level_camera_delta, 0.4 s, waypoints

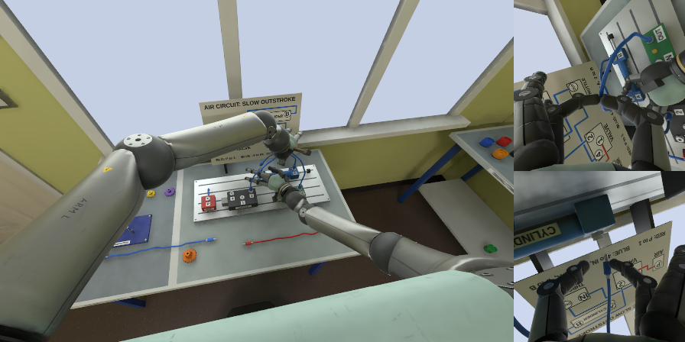R 43 745 593, -46 25 85, -88 -27 -40, 29, tips 0 -24 145, 23 103 129, 0 23 147, -23 103 129. L 121 588 561, 28 79 55, -37 62 -70, 0, tips 0 11 129, 23 -82 143, 0 -7 131, -23 -82 143. Base. Camera 845, 0 79 62, 100 0 0

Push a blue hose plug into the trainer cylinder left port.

R491493501510497499501t500500500i500500500m500500500r500500500 L500500500500500500499t500497498i500500500m500506496r500500500 B500500500
